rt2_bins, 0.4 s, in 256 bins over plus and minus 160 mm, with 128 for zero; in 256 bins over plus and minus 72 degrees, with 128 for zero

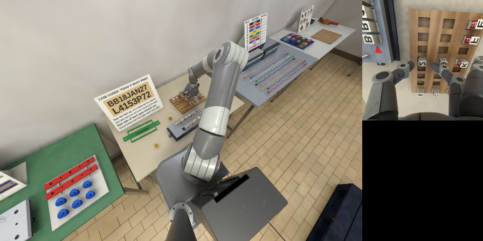R 571 -308 69, 1 0 -100, 99 12 1, 40, tips 0 -33 176, 30 123 159, 0 30 178, -30 125 157. Base. Camera 0 122 872, 46 -26 -85, -50 -87 0

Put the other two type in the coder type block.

0 128 128 117 128 128 129 220 128 138 128 128 128 128 128 119 128 128 128 128 128 128 128
